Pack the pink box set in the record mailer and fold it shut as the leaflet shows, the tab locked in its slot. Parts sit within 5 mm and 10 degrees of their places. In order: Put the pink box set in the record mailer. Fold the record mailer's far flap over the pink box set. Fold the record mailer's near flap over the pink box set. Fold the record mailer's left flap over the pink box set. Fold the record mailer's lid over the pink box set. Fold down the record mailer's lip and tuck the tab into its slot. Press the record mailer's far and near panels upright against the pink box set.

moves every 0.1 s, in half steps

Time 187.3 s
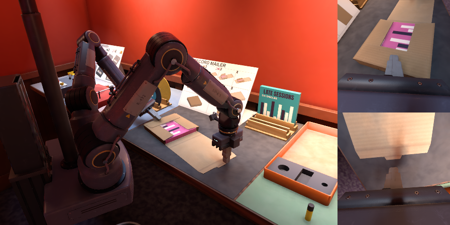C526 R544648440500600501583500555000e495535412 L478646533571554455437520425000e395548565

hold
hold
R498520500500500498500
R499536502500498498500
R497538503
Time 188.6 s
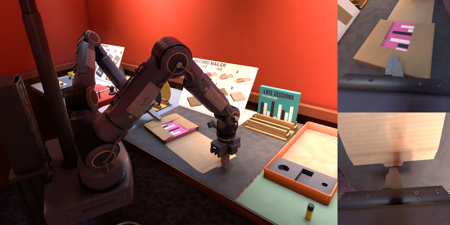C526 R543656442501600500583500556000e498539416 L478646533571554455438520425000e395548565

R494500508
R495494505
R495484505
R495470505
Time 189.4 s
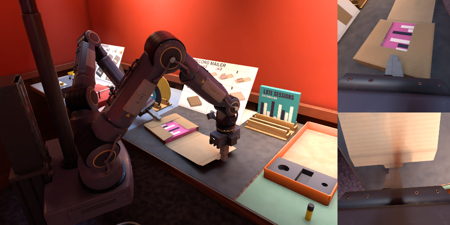C526 R542645443499600501583500556000e493534412 L478646533571554455437520425000e395548565

R484426520517500510500
R479422525519500512500
R477420532522498513500
R472420539525498517500
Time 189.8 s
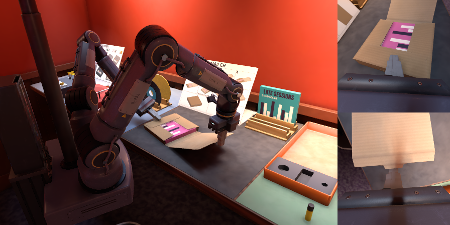C526 R539630448492599514583499556000e488530405 L478646533571554455438520425000e395549565

R469420544527500520500
R461422552530500522500 L498510499
R457424560532498521500
R450434567528486512500
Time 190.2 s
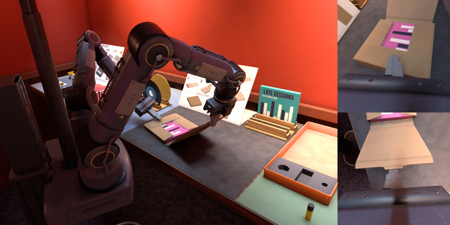C526 R532614459478592533583500556000e485528400 L478646533571554455438520425000e395549565

R446442575525472500500
R441456580521466493500
R441470582520464491500
R440486586522464491500
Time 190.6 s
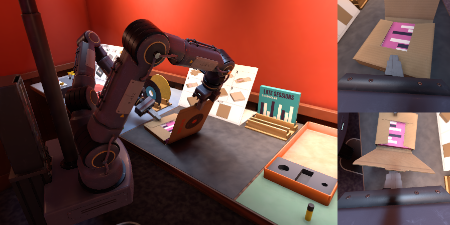C526 R521605475472587541568487572000e483526401 L478646533571554455438520425000e395549565

R443500581522466489500
R443514579522466489500
R449522572522468489500
R455532562524468488500
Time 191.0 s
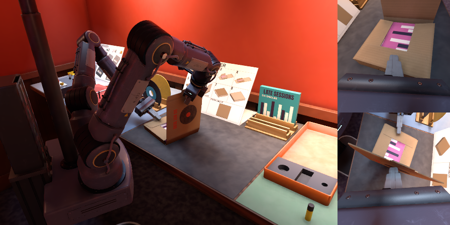C526 R510607492468582547548471583000e486528406 L478646533571554455438520425000e395549565

R459540553523468486514
R468548540525468486512
R478552530525470486534
R488560517525470486500
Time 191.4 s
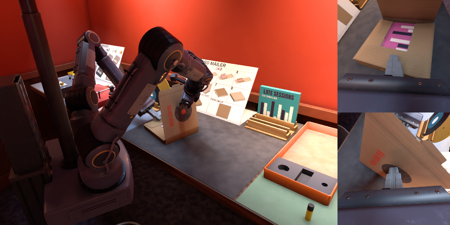C526 R503616501465577553524453585006e493533409 L478646533571554455438520425000e395549565

R492560508523470486540
R496562501523470484540e552550492
R501560496523472482540e548552487
R506558490522472480539e544550485
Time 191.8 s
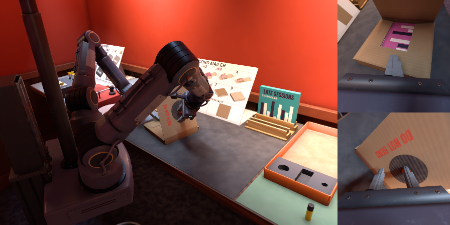C526 R503629502461572557501438578053e502543408 L478646533571554455438520425000e395549565

R507556486520472479540e541550484
R510552483520472479532e538550479
R510550481522472480522e536552477
R507542486522472480500e530550480
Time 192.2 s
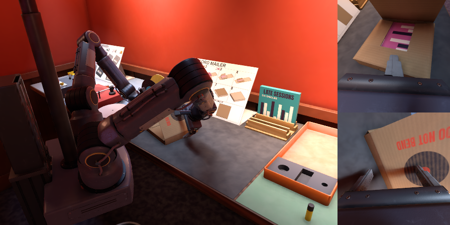C526 R505640499460569560477429566104e510553403 L478646533571554455438520425000e395549565

R499530496520474479500e523542486
R492516510511484487500
R484504520
R479492525500498498500
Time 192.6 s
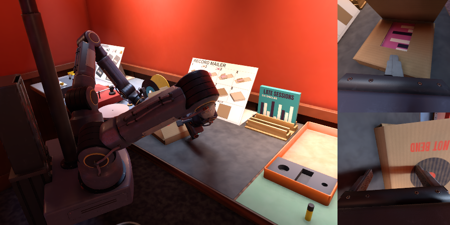C526 R504644501458567561462426555104e514559403 L478646533571554455438520425000e394549565

R481484525497500497500
R483484523495500495500
R484488520492500494500
R486496518490500494500
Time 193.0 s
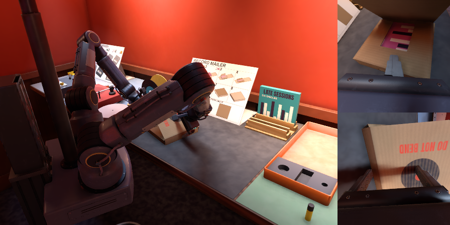C526 R500642506460570559460429558104e511555408 L478646533571554455438520424000e395549565

R487498515490500492500
R492500510492500494500
hold
hold
